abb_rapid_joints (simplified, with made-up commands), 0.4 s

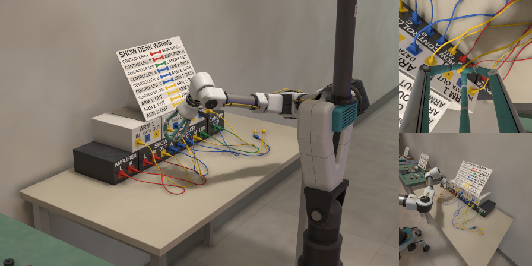R joints 66 36 -66 106 43 -88 -40, 724 -142 142, 54 0 -84, -16 98 -11, 7, tips 0 -19 197, -2 1 197, -8 0 200. Torso joints 351. Base. Camera -568 1484 940, 54 -76 -35, -81 -58 1
MoveAbsJ [66.5,35.9,-66.2,105.9,42.8,-87.7,-40.3], v10, fine, tool0;
g_MoveTo 6.7;
Set_thumb [0.0,-19.3,197.3];
Set_index [-2.0,0.6,196.8];
Set_middle [-8.0,0.2,200.3];
Set_torso [351.4];
Set_base [0.0,0.0,0.0];

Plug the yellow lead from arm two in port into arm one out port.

MoveAbsJ [66.7,34.9,-66.4,102.2,41.8,-86.7,-40.4], v60, fine, tool0;
g_MoveTo 24.3;
Set_thumb [0.0,-2.5,191.9];
Set_index [-22.5,-13.2,185.5];
Set_middle [23.1,-13.8,184.2];
Set_base [0.1,0.1,0.0];
